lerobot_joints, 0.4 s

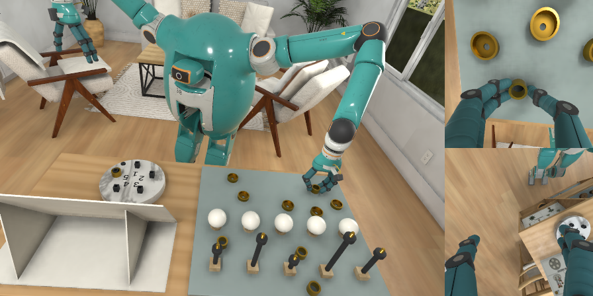R joints -21 134 46 106 131 -87 -53, 353 -305 325, 0 0 -100, 0 100 0, 126, tips 0 -75 146, 12 74 147, -12 74 147. L joints 53 119 -89 116 -79 44 -56, 219 552 26, 1 0 -100, 49 -87 0, 22, tips 0 20 145, 12 -20 146, -12 -19 147. Torso joints 487. Base. Camera 932 464 646, -74 -28 -62, -42 90 10
{"right_j1.pos": -21.1, "right_j2.pos": 134.2, "right_j3.pos": 46.0, "right_j4.pos": 105.6, "right_j5.pos": 130.9, "right_j6.pos": -87.0, "right_j7.pos": -53.5, "right_grip.pos": 100, "right_thumb_x.pos": 0.0, "right_thumb_y.pos": -74.9, "right_thumb_z.pos": 145.6, "right_index_x.pos": 11.5, "right_index_y.pos": 73.7, "right_index_z.pos": 146.7, "right_middle_x.pos": -11.5, "right_middle_y.pos": 73.7, "right_middle_z.pos": 146.7, "left_j1.pos": 52.6, "left_j2.pos": 119.4, "left_j3.pos": -88.9, "left_j4.pos": 115.9, "left_j5.pos": -79.3, "left_j6.pos": 44.4, "left_j7.pos": -55.9, "left_grip.pos": 18, "left_thumb_x.pos": 0.0, "left_thumb_y.pos": 20.3, "left_thumb_z.pos": 145.4, "left_index_x.pos": 11.5, "left_index_y.pos": -19.7, "left_index_z.pos": 146.4, "left_middle_x.pos": -11.5, "left_middle_y.pos": -18.7, "left_middle_z.pos": 146.6, "t1.pos": 486.8, "forward.pos": 0.0, "left.pos": 0.0, "turn_left.pos": 0.0}

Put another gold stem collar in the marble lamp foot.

{"right_j1.pos": -21.1, "right_j2.pos": 134.2, "right_j3.pos": 46.0, "right_j4.pos": 105.6, "right_j5.pos": 130.9, "right_j6.pos": -87.0, "right_j7.pos": -53.5, "right_grip.pos": 100, "right_thumb_x.pos": 0.0, "right_thumb_y.pos": -74.9, "right_thumb_z.pos": 145.6, "right_index_x.pos": 11.5, "right_index_y.pos": 73.6, "right_index_z.pos": 146.8, "right_middle_x.pos": -11.5, "right_middle_y.pos": 73.6, "right_middle_z.pos": 146.8, "left_j1.pos": 52.7, "left_j2.pos": 119.4, "left_j3.pos": -88.7, "left_j4.pos": 116.0, "left_j5.pos": -79.3, "left_j6.pos": 44.7, "left_j7.pos": -55.8, "left_grip.pos": 4, "left_thumb_x.pos": 0.0, "left_thumb_y.pos": 8.1, "left_thumb_z.pos": 140.5, "left_index_x.pos": 11.5, "left_index_y.pos": -10.2, "left_index_z.pos": 142.2, "left_middle_x.pos": -11.5, "left_middle_y.pos": -9.0, "left_middle_z.pos": 142.5, "t1.pos": 486.8, "forward.pos": 0.0, "left.pos": 0.0, "turn_left.pos": 0.0}
